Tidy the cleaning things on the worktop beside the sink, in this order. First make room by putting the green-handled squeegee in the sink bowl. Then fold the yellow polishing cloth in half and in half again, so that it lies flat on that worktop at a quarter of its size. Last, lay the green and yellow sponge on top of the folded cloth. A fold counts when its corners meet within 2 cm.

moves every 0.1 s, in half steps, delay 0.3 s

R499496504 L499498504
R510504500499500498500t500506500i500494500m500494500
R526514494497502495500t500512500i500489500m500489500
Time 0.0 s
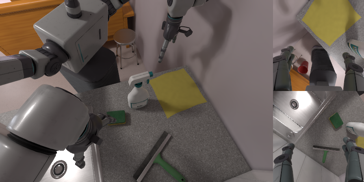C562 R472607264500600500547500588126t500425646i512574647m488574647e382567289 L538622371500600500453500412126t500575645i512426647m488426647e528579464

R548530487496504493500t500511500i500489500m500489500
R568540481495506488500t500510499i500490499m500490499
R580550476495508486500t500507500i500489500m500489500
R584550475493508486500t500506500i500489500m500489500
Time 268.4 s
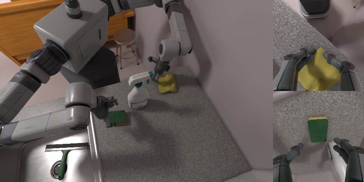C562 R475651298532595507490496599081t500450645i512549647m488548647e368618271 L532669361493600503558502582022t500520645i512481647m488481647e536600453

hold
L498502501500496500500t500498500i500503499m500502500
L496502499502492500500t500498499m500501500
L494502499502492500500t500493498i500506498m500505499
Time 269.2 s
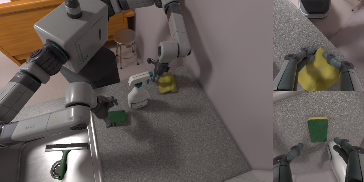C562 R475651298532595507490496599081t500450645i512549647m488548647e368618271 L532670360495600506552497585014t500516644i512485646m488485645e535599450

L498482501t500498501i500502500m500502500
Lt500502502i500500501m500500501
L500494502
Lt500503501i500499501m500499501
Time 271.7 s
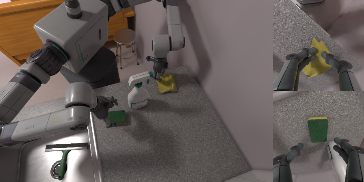C562 R475651298532595507490496599081t500450645i512549647m488548647e368618271 L536665360516599495559494581013t500516645i512485647m488485647e534593456

L507496506493506486500
L507500506495506488500
L505506503496504491500
L503512503
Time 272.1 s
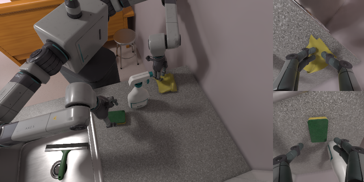C562 R475651298532595507490496599081t500450645i512549647m488548647e368618271 L538665360526596490561492578013t500516645i512485647m488485646e533590459

L501510502
hold
L499498504
hold
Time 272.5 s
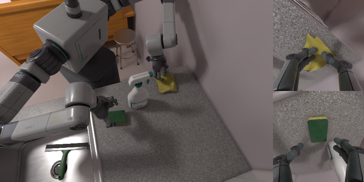C562 R475651298532595507490496599081t500450645i512549647m488548647e368618271 L540667361531594487563490577013t500516645i512485647m488485646e534591459

hold
L500498502
L500500502
L503500503
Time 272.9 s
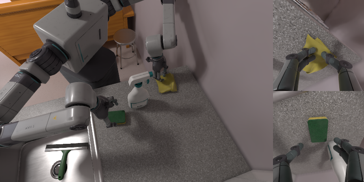C562 R475651298532595507490496599081t500450645i512549647m488548647e368618271 L540667361531594487563490577013t500516645i512485647m488485646e534591460

L509498504
L515498506
L515498506
hold
hold
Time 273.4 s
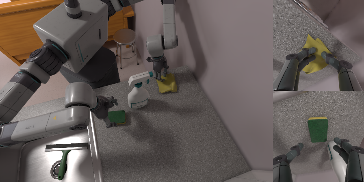C562 R475651298532595507490496599081t500450645i512549647m488548647e368618271 L541668361530594487563490577013t500516645i512485646m488485646e534591460

hold
L500482502500502500500t500503500i500497500m500497500
L499470504502508500500t500507500i500491500m500493500
L501472504504518501500i500492500
L501484506506528501500i500495500
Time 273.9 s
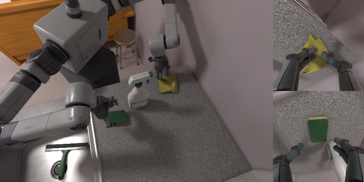C562 R475651298532595507490496599081t500450645i512549647m488548647e368618271 L543668361530594487563490577013t500516645i512486646m488485646e534591460

L500492508508534502500i500499500
L502494509508538502500
L501492506510538502500
L501492506510538502500
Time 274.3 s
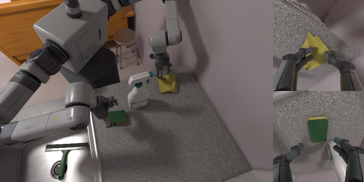C562 R475651298532595507490496599081t500450645i512549647m488548647e368618271 L543663362528595486574488567027t500522646i512478646m488479647e534592463

L501492506508536502500
L503494507508536502500
L503492507508536502500
L500494508510538502500e502506499
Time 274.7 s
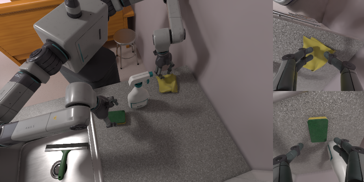C562 R475651298532595507490496599081t500450645i512549647m488548647e368618271 L543662362522596486589486543027t500523645i512478646m488479647e535594465

L500496508510538502500e500502498
L501496506510538502500e503510497
L501496504508536502500
L501500506508536502500
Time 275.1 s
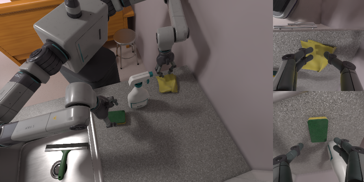C562 R475651298532595507490496599081t500450645i512549647m488548647e368618271 L543662364517598487597486517027t500523645i512478646m488479647e536595465

L500502508508536502500
L503500507508538502500
L501502506510538502500
L501502506510538502500
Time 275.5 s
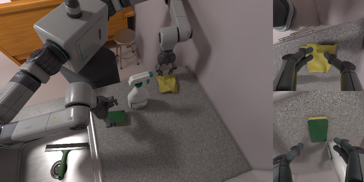C562 R475651298532595507490496599081t500450645i512549647m488548647e368618271 L544662364512599489599487491027t500523645i512478646m488479647e536597465

L501502506508536502500
L500502508508536502500
L501502506508536502500e500500484
L501502506508534502500
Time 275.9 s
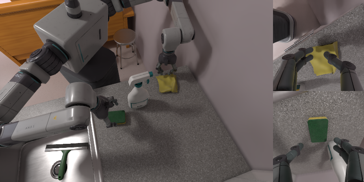C562 R475651298532595507490496599081t500450645i512549647m488548647e368618271 L544663365508599493593490464027t500523645i512478646m488479647e537599464

L501508506506526499500
L499512506504518501500
L499510504
hold
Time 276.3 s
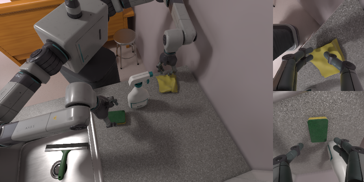C562 R475651298532595507490496599081t500450645i512549647m488548647e368618271 L544664366505600497581494442027t500523645i512478646m488479647e537599462

hold
hold
L498504501503500497500
L498510501505498495500
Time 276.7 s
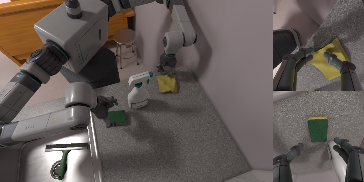C562 R475651298532595507490496599081t500450645i512549647m488548647e368618271 L544666366505600498578495437027t500523645i512478646m488479647e537600462

L496512499507498496500
L498510500505498497500
L498508501
L500504502502500499500
hold
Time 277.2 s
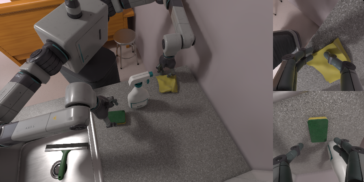C562 R475651298532595507490496599081t500450645i512549647m488548647e368618271 L544668366507600502578495438027t500523645i512478646m488479647e537600459

L498500501
hold
hold
L499500504497500497500
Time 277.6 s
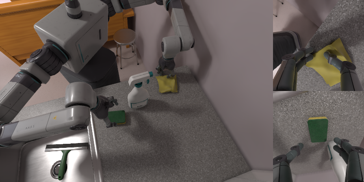C562 R475651298532595507490496599081t500450645i512549647m488548647e368618271 L544669366508600503578495438027t500522645i512478646m488479647e537600458

L499500504495500495500
hold
hold
hold
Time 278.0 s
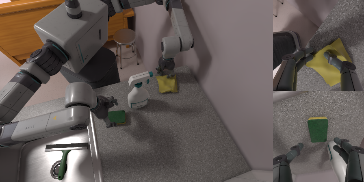C562 R475651298532595507490496599081t500450645i512549647m488548647e368618271 L544669366509600502578494438027t500522645i512478646m488479646e537599459

hold
L499502504499500498500m500499501
hold
hold
L500502502
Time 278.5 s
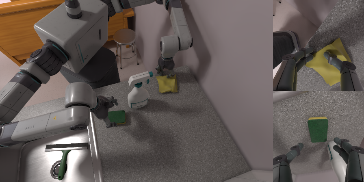C562 R475651298532595507490496599081t500450645i512549647m488548647e368618271 L544669366511599501578492438027t500522645i512478646m488479646e537599459

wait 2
L501502502502496500500t500507500i500494500m500492501
L504502501501492502500t500515500i500489500m500484501
L506502499501490502500t500517500i500489500m500481500
L506502501501492502500t500515500m500481500
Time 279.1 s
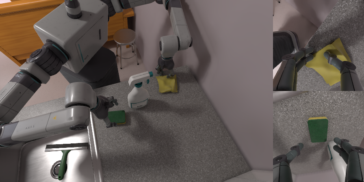C562 R475651298532595507490496599081t500450645i512549647m488548647e368618271 L544669366511599501578492439028t500523645i512477647m488478646e537599459

L506502501502492500500m500484500
L504502501502492500500
L504502501500494500500t500497500i500503500m500501501
L504502501500496500500t500489499i500507499m500510500
